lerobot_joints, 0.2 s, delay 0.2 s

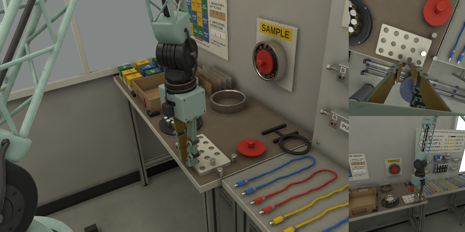R joints -33 39 132 0 9 23, 498 306 45, 0 0 -100, 18 -98 0, 33. Torso joints 153. Camera 197 -421 646, 30 81 -50, 91 -40 -11
{"j1.pos": -33.2, "j2.pos": 38.6, "j3.pos": 132.5, "j4.pos": -0.4, "j5.pos": 8.7, "j6.pos": 23.5, "grip.pos": 18, "t1.pos": 153.3}

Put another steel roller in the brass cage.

{"j1.pos": -33.2, "j2.pos": 38.7, "j3.pos": 132.4, "j4.pos": -0.4, "j5.pos": 8.8, "j6.pos": 23.4, "grip.pos": 4, "t1.pos": 153.3}
